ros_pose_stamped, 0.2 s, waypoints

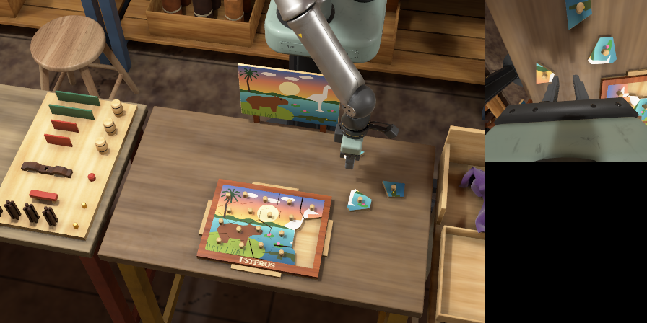R 477 193 62, 0 0 -100, 100 -2 0, 28. Base. Camera 1502 222 1480, -55 -17 -81, -22 97 -5
pose: {position: {x: 0.4768, y: 0.1932, z: 0.0616}, orientation: {x: -0.716, y: -0.699, z: -0.001, w: 0.000}}
gripper: {position: 0.0278}
base: {forward: 0.0000, left: 0.0000, turn_left: 0.000}

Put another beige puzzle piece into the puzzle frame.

pose: {position: {x: 0.4427, y: 0.1910, z: 0.0586}, orientation: {x: -0.725, y: -0.689, z: -0.001, w: 0.000}}
base: {forward: 0.0000, left: 0.0002, turn_left: 0.000}
